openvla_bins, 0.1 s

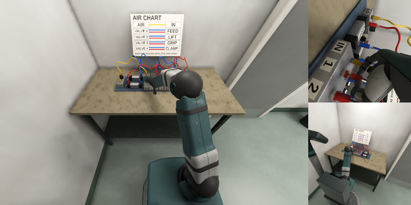R -24 -196 891, 34 -20 92, -91 -32 27, 2, tips 18 34 106, 21 57 108, 6 46 62. Base. Head 0 49. Camera 1473, 0 -66 -75

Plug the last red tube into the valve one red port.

128 128 128 128 128 128 0 129 130 127 128 127 127 128 128 128 128 128 128 128 128
